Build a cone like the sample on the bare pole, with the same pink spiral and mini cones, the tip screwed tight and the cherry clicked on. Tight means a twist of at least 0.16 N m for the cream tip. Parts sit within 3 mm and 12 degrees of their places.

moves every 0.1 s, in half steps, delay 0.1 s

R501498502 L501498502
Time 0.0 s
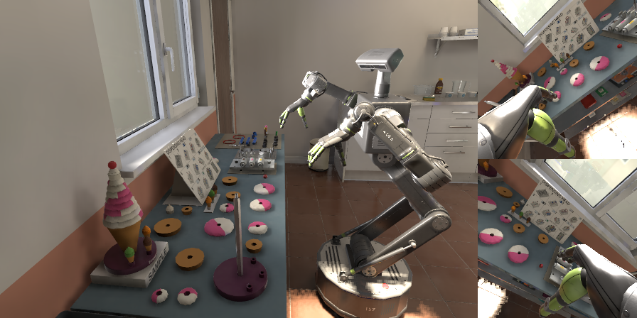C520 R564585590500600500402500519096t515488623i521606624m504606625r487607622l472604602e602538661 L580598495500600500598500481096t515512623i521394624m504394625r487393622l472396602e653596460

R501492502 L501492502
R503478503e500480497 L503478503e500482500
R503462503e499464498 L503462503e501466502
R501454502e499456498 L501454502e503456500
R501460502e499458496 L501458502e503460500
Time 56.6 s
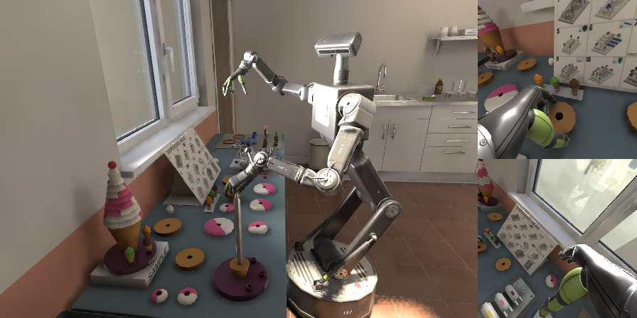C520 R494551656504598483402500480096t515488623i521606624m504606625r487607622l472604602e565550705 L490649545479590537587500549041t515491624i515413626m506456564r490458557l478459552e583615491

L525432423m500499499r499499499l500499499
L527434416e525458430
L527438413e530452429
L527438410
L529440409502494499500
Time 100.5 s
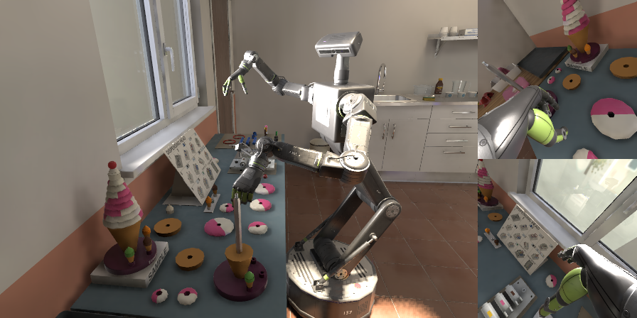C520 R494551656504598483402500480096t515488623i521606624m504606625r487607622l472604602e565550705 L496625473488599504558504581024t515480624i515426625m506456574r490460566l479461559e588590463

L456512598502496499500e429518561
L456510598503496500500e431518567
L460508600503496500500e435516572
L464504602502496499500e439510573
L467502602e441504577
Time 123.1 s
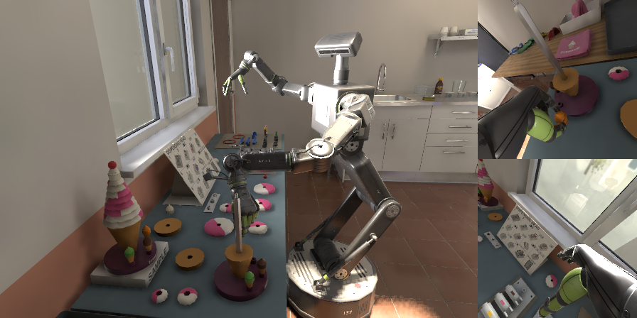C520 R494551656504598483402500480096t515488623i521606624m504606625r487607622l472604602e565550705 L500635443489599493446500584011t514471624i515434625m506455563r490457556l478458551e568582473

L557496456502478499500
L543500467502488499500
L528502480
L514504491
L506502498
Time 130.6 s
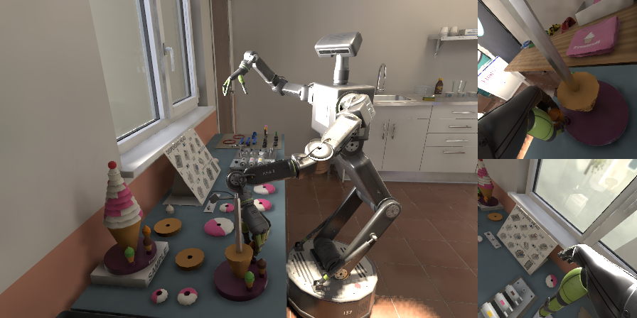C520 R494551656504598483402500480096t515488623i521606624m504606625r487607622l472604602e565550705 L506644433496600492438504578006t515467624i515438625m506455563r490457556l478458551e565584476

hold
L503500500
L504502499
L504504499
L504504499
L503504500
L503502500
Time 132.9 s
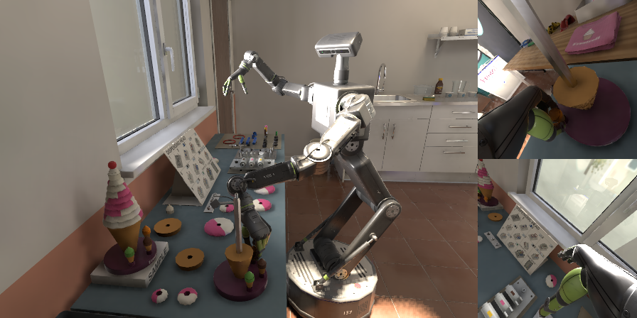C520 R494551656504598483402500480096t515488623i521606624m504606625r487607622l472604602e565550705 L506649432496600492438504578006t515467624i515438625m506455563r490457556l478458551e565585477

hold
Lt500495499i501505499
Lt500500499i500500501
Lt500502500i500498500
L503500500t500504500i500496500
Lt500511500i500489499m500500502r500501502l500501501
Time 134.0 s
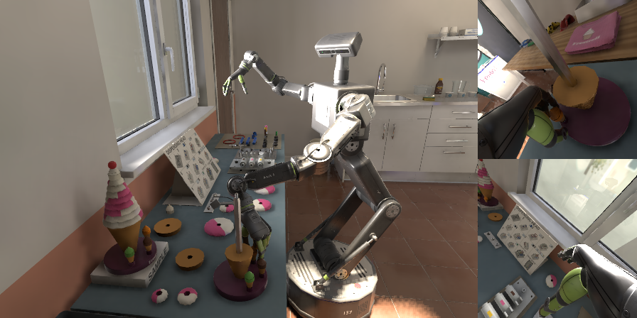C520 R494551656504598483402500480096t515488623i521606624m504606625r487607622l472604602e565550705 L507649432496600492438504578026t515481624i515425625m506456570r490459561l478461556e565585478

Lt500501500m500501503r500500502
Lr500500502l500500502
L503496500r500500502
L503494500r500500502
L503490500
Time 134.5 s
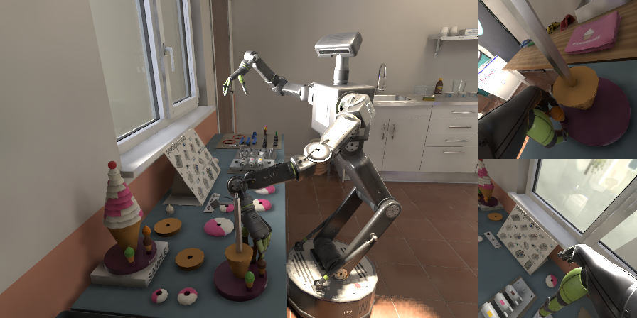C520 R494551656504598483402500480096t515488623i521606624m504606625r487607622l472604602e565550705 L507649432496600492438504578027t515482624i515424625m506457574r490459564l478461560e565585477

L503484500
L503478500
L503472500
L501474502
L501478502
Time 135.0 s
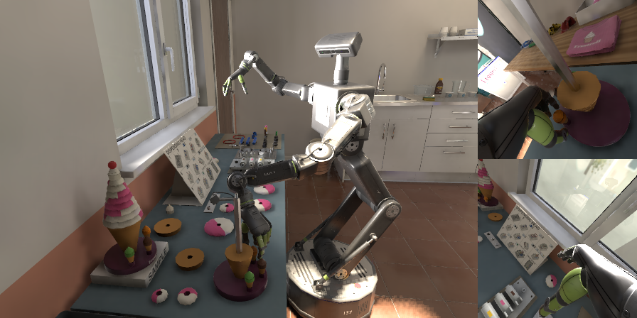C520 R494551656504598483402500480096t515488623i521606624m504606625r487607622l472604602e565550705 L507645432496600492438504578027t515482624i515424625m506457574r490459566l478461560e566584475

L503484500
hold
hold
hold
Rm500499500
Ri498500500m500485500r500492501l500498501
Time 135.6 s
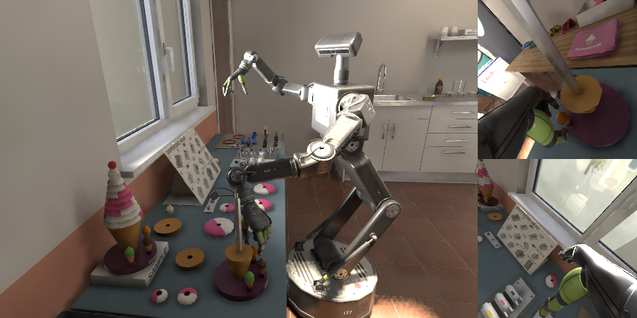C520 R494551656504598483402500480096t515488623i521606624m504606625r487607622l472604602e565550705 L507642433496600492438504578027t515482624i515424625m506457574r490459566l478461560e567583474

Ri496500500m500453485r500462496l502480507
Ri495500500m501445465r502437471l505449498
Rm502460454r502448450l507439471
Ri498500500m502483465r502475452l505460452
Rr501496474l502487464
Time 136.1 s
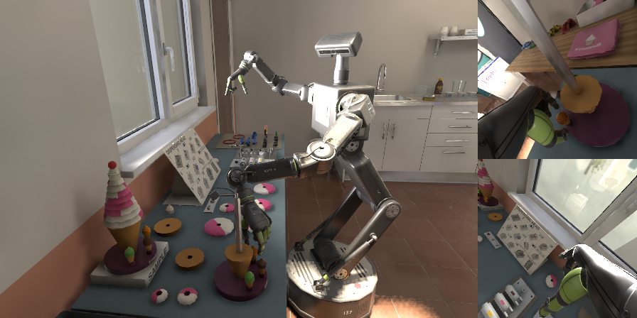C520 R494551656504598483402500480072t515488623i516604624m506545580r489540575l479538577e565550705 L507642433496600492438504578027t515482624i515424625m506457574r490459566l478461560e567583475

Rl500500483
hold
Rr500500499l500501497 L503492500
L503484500
L503468500
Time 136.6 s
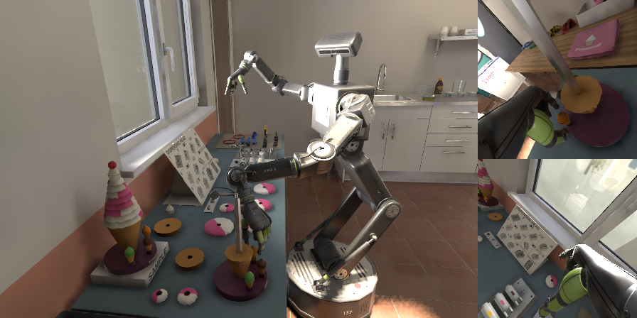C520 R494551656504598483402500480072t515488623i515606624m506543575r490540567l478539560e565550705 L507640432496600492438504578027t515482624i515424625m506457574r490459566l478461560e567583474

L501448502500504500500
L501438504500512500500
L502438506500524500500
L501438507500536503500e538480461
L500432510500546503500e545474458
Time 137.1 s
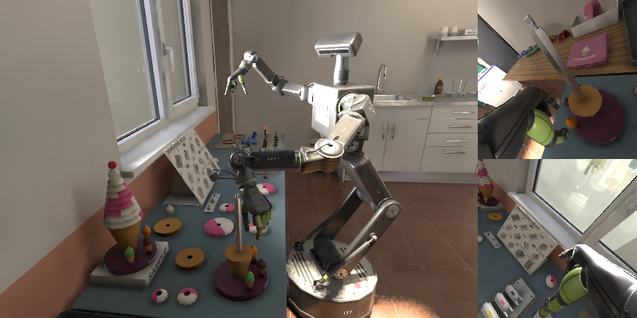C520 R494551656504598483402500480072t515488623i515606624m506543575r490540566l478539560e565550705 L506627434495600492449504586027t515482624i515424625m506457574r490459566l478461560e571580469

L503428516500552503500e551474458
L503426523500556503500e551472461
L504426530501558502500
L506428539503558503500
L510434546503558503500
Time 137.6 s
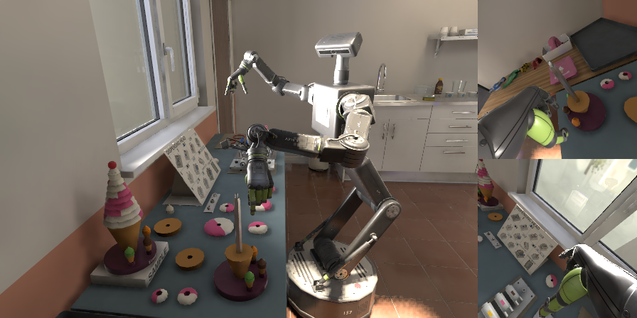C520 R494551656504598483402500480072t515488623i515606624m506543575r490540566l478539560e565550705 L506605441489599497504503600027t515482624i515424625m506457574r490459566l478461560e588571456

L515440553501558502500
L517444556501558502500
L518446557504560502500
L517448559504560502500
L515448560504558502500
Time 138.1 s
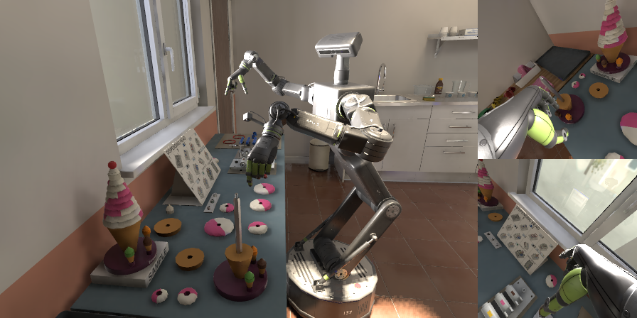C520 R494551656504598483402500480072t515488623i515606624m506543575r490540566l478539560e564550705 L510591455488599505552502585027t515482624i515424625m506457574r490459566l478461560e599566452

L514446558504558502500
L513442554504558502500
L512440552504558502500e510480497
L508436551504558499500
L506436545504556499500
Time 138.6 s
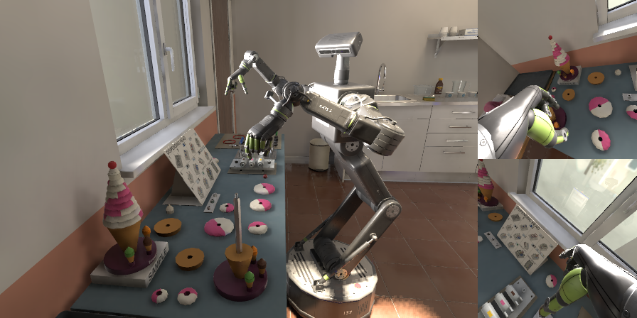C520 R494551656504598483402500480072t515488623i515606624m506543575r490540566l478539560e564550705 L513576471492599513589501545027t515482624i515424625m506457574r490459566l478461560e605560450

L505440540503552500500
L505446535503542500500
L505448532503532500500
L506456526502522499500
L504468517
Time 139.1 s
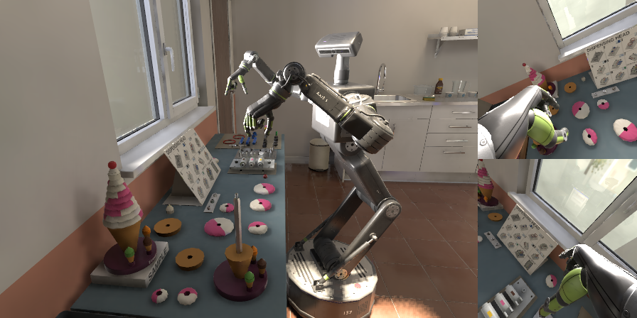C520 R494551656504598483402500480072t515488623i515606624m506543575r490540566l478539560e565550705 L514560482499599517600500504027t515482624i515424625m506457574r490459566l478461560e596558452

L503482510500502500500
hold
hold
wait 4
L502500499
hold
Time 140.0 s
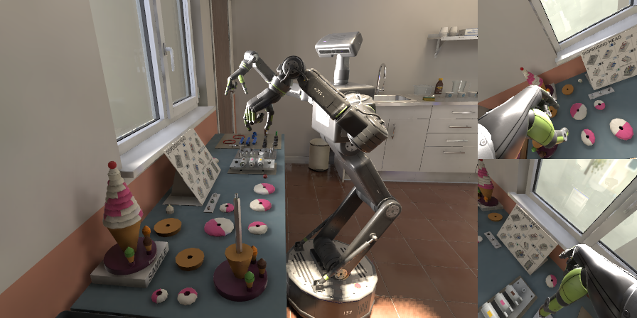C520 R494551656504598483402500480072t515488623i515606624m506543575r490540566l478539560e565550705 L514558483499599517600500504027t515482624i515424625m506457574r490459566l478461560e594558452

hold
hold
B501503504
B505511517
B510522534
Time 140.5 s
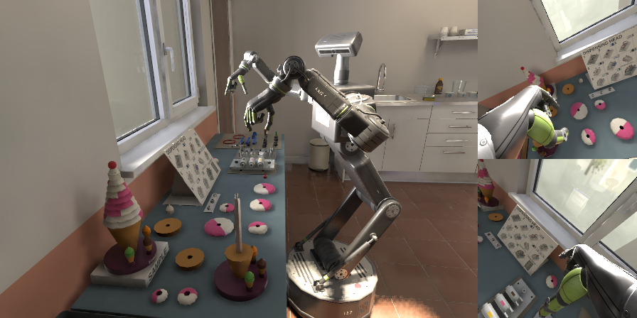C520 R493551653504598482403500478072t515488623i515606624m506543575r490540566l478539560e561550702 L516558480499599516600500506027t515482624i515424625m506457574r490459566l478461560e596558450

L500502487 B514533549
B517540559
B518543564
B518543563
B516538556
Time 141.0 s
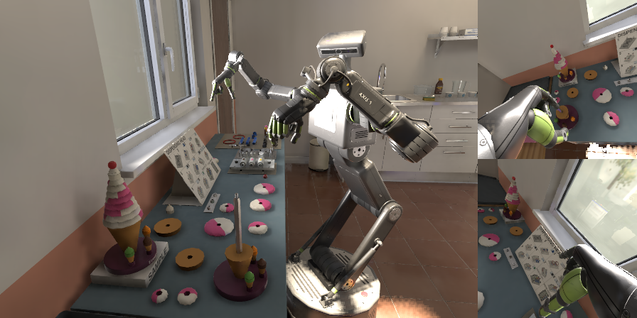C520 R475551598508598485410501457072t515488623i515606624m506543575r490540566l478539560e532550663 L536559434496598517596499528027t515482624i515424625m506457574r490459566l478461560e621558425

B512530545
B508519530
B504508513
B506506511
B513514524
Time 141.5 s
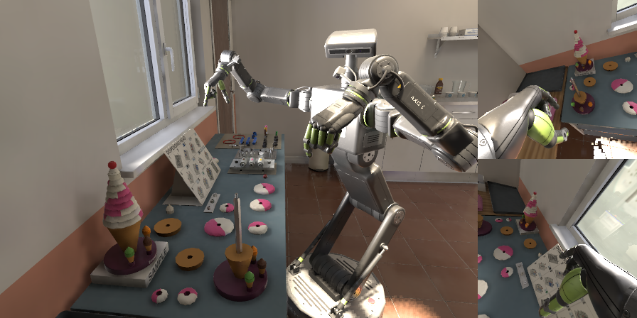C520 R472551574509598485415500448072t515488623i515606624m506543575r490540566l478539560e521550644 L549558418494599516593500537027t515482624i515424625m506457574r490459566l478461560e634558415

B523525542
B530533555
B534538562
B533538562
B530535556
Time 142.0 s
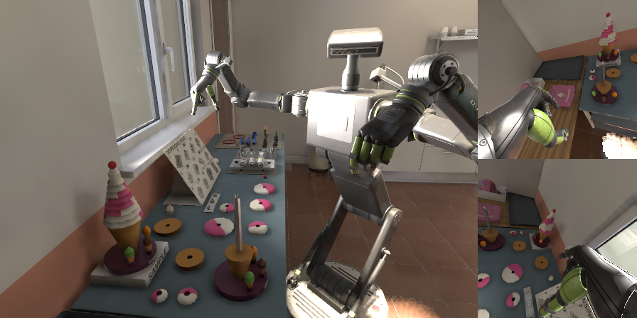C520 R464552518512599488427501431072t515488623i515606624m506543575r490540566l478539560e498550598 L572560381491598515583499556027t515482624i515424625m506457574r490459566l478461560e656558399

B524527545
B516517530
B506507513
hold
hold
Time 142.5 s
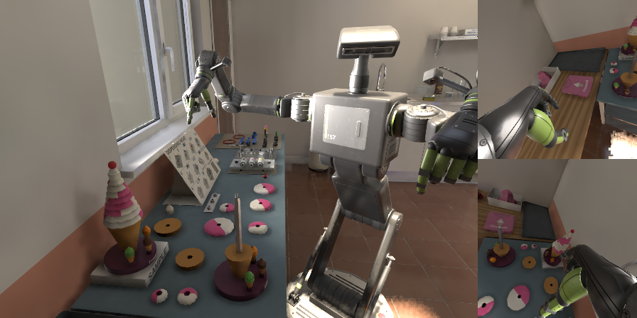C520 R465551495513598489434500425072t515488623i515606624m506543575r490540566l478539560e492550578 L586558369489599513578500563027t515482624i515424625m506457574r490459566l478461560e668558393

hold
hold
hold
hold
hold
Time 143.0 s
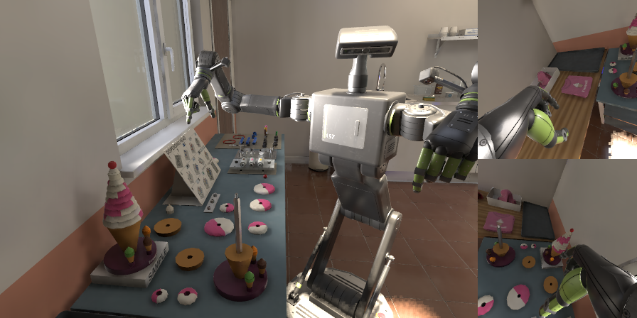C520 R465551495514598489434501425072t515488623i515606624m506543575r490540566l478539560e491550577 L585559369489599514578500563027t515482624i515424625m506457574r490459566l478461560e667558393

hold
hold
R500506497
R497518490
R495534481499500498500
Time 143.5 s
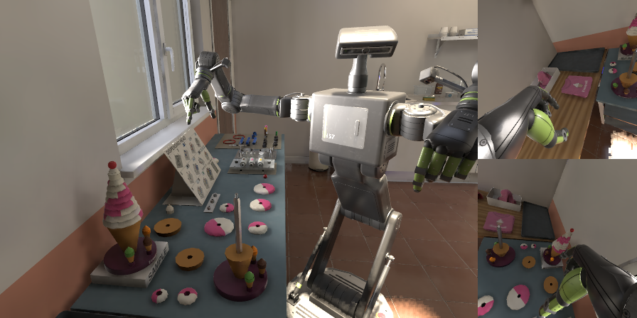C520 R465553495513598489434500425072t515488623i515606624m506543575r490540566l478539560e491550577 L585558369489599513578500563027t515482624i515424625m506457574r490459566l478461560e667558393

R493550475
R490568469496500495500
R488582460493500495500
R487590456492502494500
R489592455492502494500
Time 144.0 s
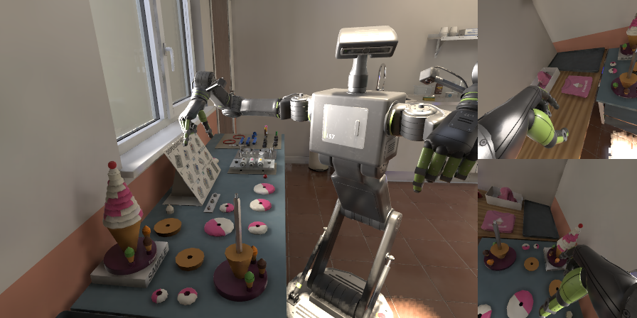C520 R462571486517598486434500425072t515488623i515606624m506543575r490540566l478539560e491555576 L585558369489599513578500563027t515482624i515424625m506457574r490459566l478461560e667558393

R490594456492502494500
R494596458494502492500e496528483
R494596458495502494500e495526478
R494594458493500495500
R493596457492500494500
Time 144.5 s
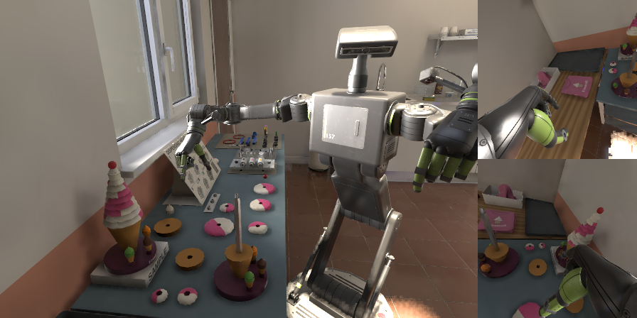C520 R460600472524595480434501425072t515488623i515606624m506543575r490540566l478539560e490566571 L585558369489599513578500563027t515482624i515424625m506457574r490459566l478461560e667558393

R490596456492502494500
R483594457492502494500
R476592458493502495500
R469588458493502495500
R464580459493502495500
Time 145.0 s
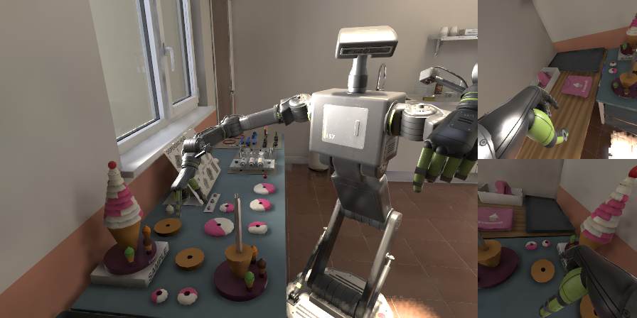C520 R455624461530592474433501426072t515488623i515606624m506543575r490540566l478539560e490576561 L585558369489599513578500563027t515482624i515424625m506457574r490459566l478461560e667558393

R468566464495502497500
R477552472
R488532482
R495518491498500501500
R500508497
